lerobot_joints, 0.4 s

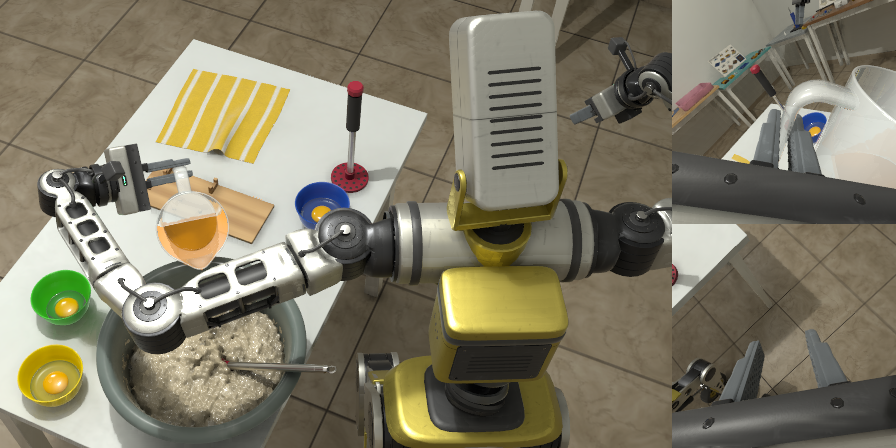R joints 87 79 -70 124 -88 73 13, 423 -265 257, 43 29 -85, 55 -84 0, 44. L joints 103 115 -99 82 -16 100 -133, 254 484 304, 38 -91 -18, -72 -17 -67, 10. Torso joints 327. Base. Camera -686 296 1403, 60 -5 -80, -4 -100 3
{"right_j1.pos": 86.6, "right_j2.pos": 79.3, "right_j3.pos": -70.2, "right_j4.pos": 124.1, "right_j5.pos": -87.8, "right_j6.pos": 73.4, "right_j7.pos": 12.7, "right_grip.pos": 40, "left_j1.pos": 102.8, "left_j2.pos": 115.4, "left_j3.pos": -98.7, "left_j4.pos": 82.1, "left_j5.pos": -15.8, "left_j6.pos": 100.3, "left_j7.pos": -132.6, "left_grip.pos": 9, "t1.pos": 326.8, "forward.pos": 0.0, "left.pos": 0.0, "turn_left.pos": 0.0}

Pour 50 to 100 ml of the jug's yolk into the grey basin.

{"right_j1.pos": 86.6, "right_j2.pos": 79.3, "right_j3.pos": -70.2, "right_j4.pos": 124.1, "right_j5.pos": -87.8, "right_j6.pos": 73.3, "right_j7.pos": 12.7, "right_grip.pos": 40, "left_j1.pos": 102.7, "left_j2.pos": 115.4, "left_j3.pos": -98.6, "left_j4.pos": 82.2, "left_j5.pos": -15.7, "left_j6.pos": 100.3, "left_j7.pos": -132.4, "left_grip.pos": 0, "t1.pos": 326.8, "forward.pos": 0.1, "left.pos": 0.0, "turn_left.pos": 0.0}
